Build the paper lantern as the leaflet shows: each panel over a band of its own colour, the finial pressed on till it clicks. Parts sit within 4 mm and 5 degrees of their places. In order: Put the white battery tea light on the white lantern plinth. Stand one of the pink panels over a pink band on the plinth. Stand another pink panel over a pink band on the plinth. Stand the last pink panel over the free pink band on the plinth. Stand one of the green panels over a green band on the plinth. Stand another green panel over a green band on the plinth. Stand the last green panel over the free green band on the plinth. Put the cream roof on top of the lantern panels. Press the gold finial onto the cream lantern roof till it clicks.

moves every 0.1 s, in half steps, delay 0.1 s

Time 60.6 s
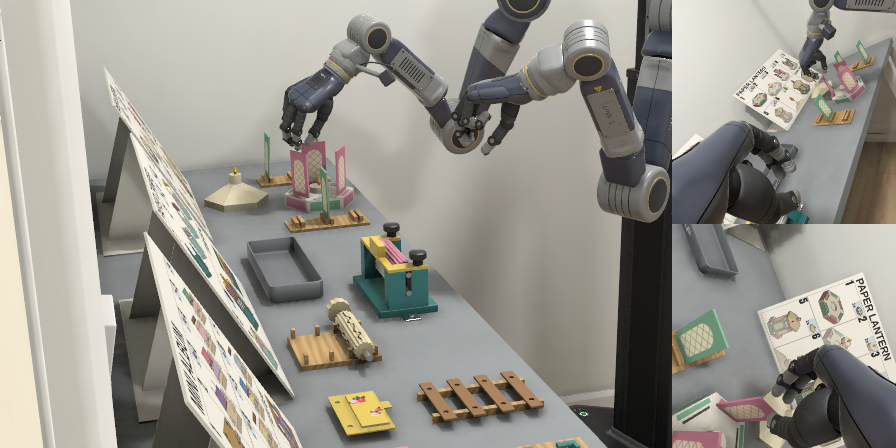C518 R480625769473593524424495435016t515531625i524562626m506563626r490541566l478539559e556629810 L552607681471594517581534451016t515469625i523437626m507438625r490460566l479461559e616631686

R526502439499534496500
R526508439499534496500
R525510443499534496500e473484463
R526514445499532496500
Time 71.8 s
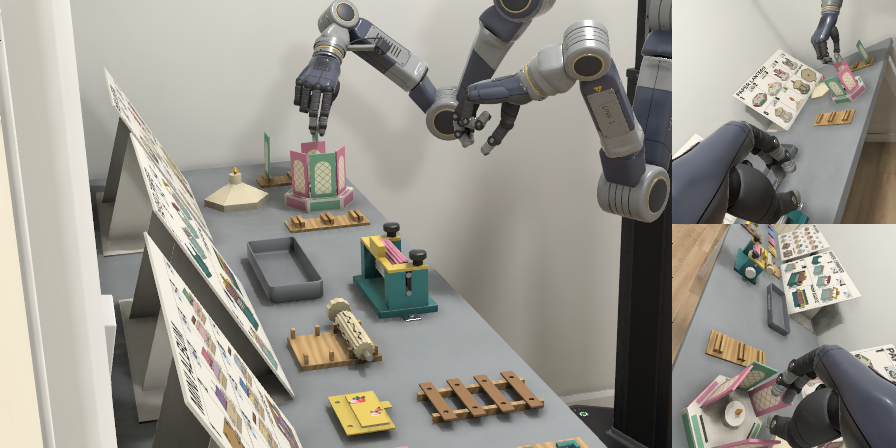C518 R488623786482598489480485403016t515531625i524562626m507562625r490540566l478539559e555626822 L552607681471594517581534451016t515469625i523437626m507438625r490460566l479461559e616631686

R498502542494530487500
R498502542492530487500
R498502542492532487500
R499500544494532487500
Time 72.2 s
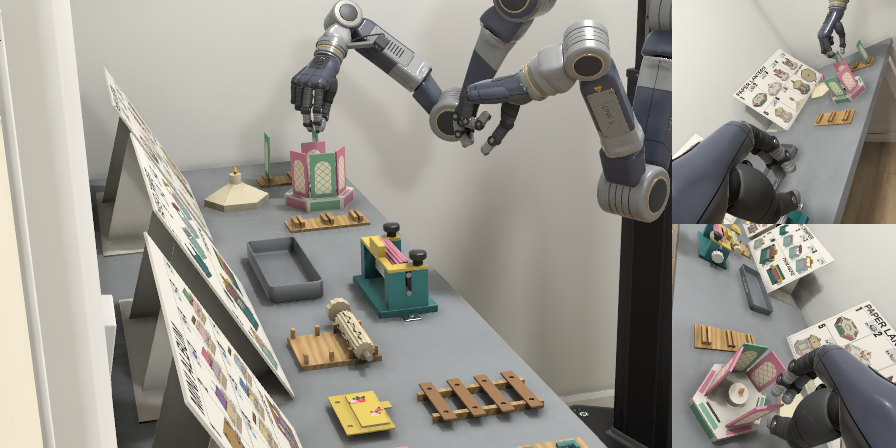C518 R487624795489599487456483412016t515531625i524562626m507562625r490540566l478539559e558627823 L552607681471594517581534451016t515469625i523437626m507438625r490460566l479461559e616631686

R500500542494530487500
R498502542494530487500
R498504542495532485500e506498513
R498502542492532487500
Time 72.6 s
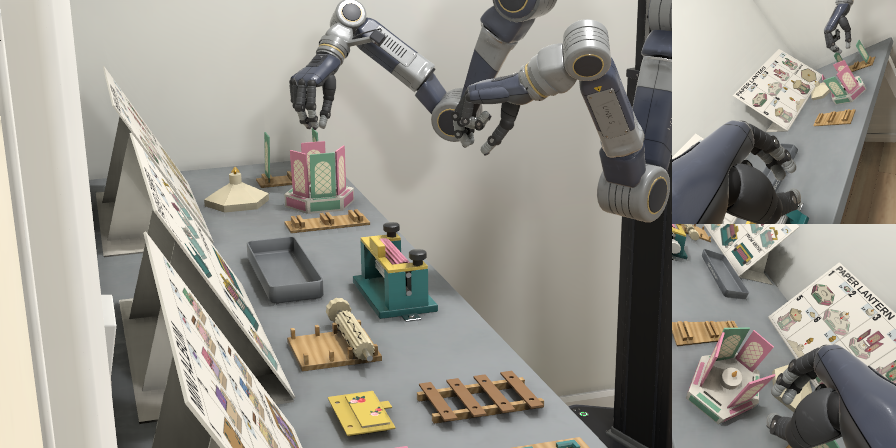C518 R486624804496598483435485426016t515531625i524562626m507562625r490540566l478539559e559627823 L552607681471594517581534451016t515469625i523437626m507438625r490460566l479461559e616631686

R498502542492530487500
R500504542494530487500
R500504542494532487500
R499504540494532487500
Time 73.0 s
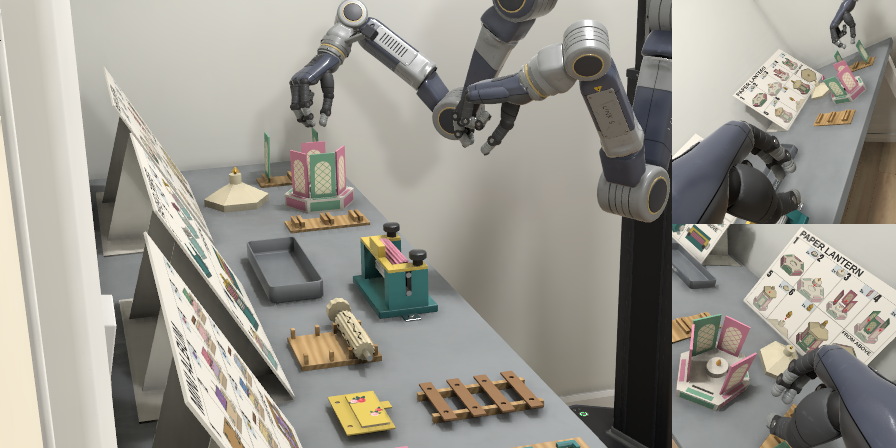C518 R486625814502597478417489445016t515531625i524562626m507562625r490540566l478539559e561627826 L552607681471594517581534451016t515469625i523437626m507438625r490460566l479461559e616631686

R496504541494530487500
R496506541494530487500
R498508535495526490500
R500510525496520492500
